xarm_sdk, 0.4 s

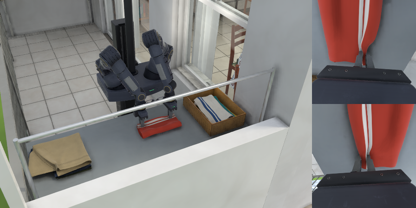R 374 -102 822, 6 0 -100, 100 1 6, 15. L 377 95 823, 6 0 -100, -100 -2 -6, 9. Base. Camera 1801 -671 2143, -72 34 -60, 43 90 0
right.set_servo_cartesian([374.0, -102.1, 822.2, 176.7, 0.1, 90.4])
right.set_gripper_position(113)
left.set_servo_cartesian([377.3, 95.0, 823.0, -176.7, -0.3, -89.1])
left.set_gripper_position(67)
base.move(0.0, 0.0, 0.0)

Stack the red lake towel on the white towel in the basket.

right.set_servo_cartesian([379.1, -103.1, 837.8, 176.9, 0.0, 90.4])
right.set_gripper_position(56)
left.set_servo_cartesian([381.3, 96.0, 839.6, -176.7, -0.1, -88.9])
left.set_gripper_position(33)
base.move(0.0, -0.1, 0.0)
